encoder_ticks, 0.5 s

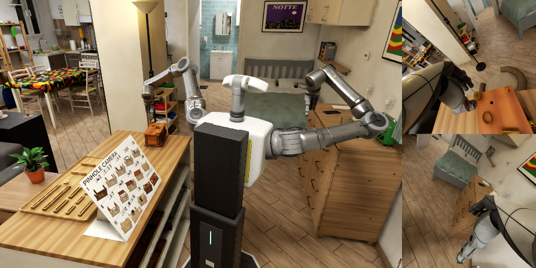R joints 76 71 -31 111 -102 102 -129, 546 -238 327, 0 0 -100, 100 0 0, 104, tips 9 -10 133, 25 112 135, 7 113 135, -11 113 131. L joints 121 56 124 86 -91 -46 -80, 378 774 153, 0 0 -100, -74 -67 0, 32, tips 15 -27 134, 25 -74 135, 7 -75 135, -11 -43 71. Torso joints 696. Base. Camera -930 -368 808, 79 44 -42, 49 -87 0
2911,2853,1700,3311,885,3210,583,104,9,-10,133,25,112,135,7,113,135,-11,113,131,3426,2685,3464,3021,1007,1523,1133,32,15,-27,134,25,-74,135,7,-75,135,-11,-43,71,696,0,0,2048

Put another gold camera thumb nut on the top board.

2911,2853,1700,3310,885,3210,583,104,9,-10,133,25,112,135,7,113,135,-11,113,131,3415,2676,3454,3020,1017,1507,1137,32,15,-27,134,25,-74,135,7,-75,135,-11,-43,71,696,0,0,2048
